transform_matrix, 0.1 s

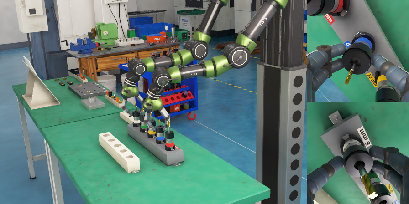R 626 -236 129, -19 8 -98, -90 38 21, 35, tips 0 -28 145, 12 24 147, -12 24 146. L 631 34 129, -16 14 -98, 75 -63 -21, 34, tips 0 27 145, 12 -24 146, -12 -25 146. Base. Camera 1397 1587 781, -41 -86 -29, -89 45 -6
right matrix: -0.390 -0.901 -0.191 0.626 -0.921 0.382 0.083 -0.236 -0.002 0.208 -0.978 0.129; gripper: 0.035; thumb: 0.000 -0.028 0.145; index: 0.012 0.024 0.147; middle: -0.012 0.024 0.146
left matrix: 0.647 0.746 -0.156 0.631 0.762 -0.632 0.139 0.034 0.005 -0.209 -0.978 0.129; gripper: 0.034; thumb: 0.000 0.027 0.145; index: 0.012 -0.024 0.146; middle: -0.012 -0.025 0.146
base: 0.000 0.000 0.000

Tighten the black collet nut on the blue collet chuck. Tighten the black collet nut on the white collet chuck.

right matrix: -0.829 -0.547 -0.116 0.626 -0.559 0.810 0.174 -0.237 -0.001 0.209 -0.978 0.128; gripper: 0.018; thumb: 0.000 -0.014 0.141; index: 0.012 0.015 0.144; middle: -0.012 0.016 0.144
left matrix: 0.956 0.289 -0.058 0.630 0.295 -0.934 0.202 0.033 0.004 -0.210 -0.978 0.127; gripper: 0.018; thumb: 0.000 0.013 0.141; index: 0.012 -0.015 0.144; middle: -0.012 -0.015 0.144
